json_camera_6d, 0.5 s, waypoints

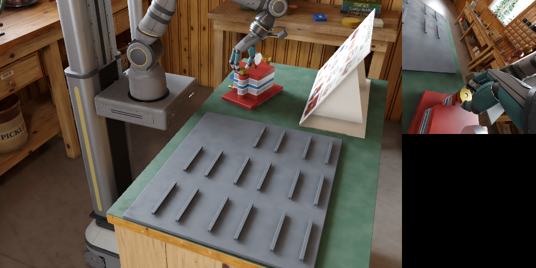R 137 -211 1293, 1 84 55, -95 17 -25, 16, tips 7 25 103, 19 55 106, 3 53 105. Base. Camera 657, -1 -84 -55
{"arm": {"position": [0.137, -0.211, 1.293], "rotation": [0.304, 0.519, -0.799, -0.953, 0.171, -0.251], "gripper": 0.016, "thumb": [0.007, 0.025, 0.103], "index": [0.019, 0.055, 0.106], "middle": [0.003, 0.053, 0.105]}, "base": [0.000, 0.000, 0.000]}

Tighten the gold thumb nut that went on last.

{"arm": {"position": [0.137, -0.212, 1.293], "rotation": [0.137, 0.541, -0.830, -0.991, 0.079, -0.112], "gripper": 0.000, "thumb": [0.017, 0.039, 0.100], "index": [0.017, 0.040, 0.101], "middle": [0.004, 0.048, 0.103]}, "base": [0.000, 0.000, 0.000]}
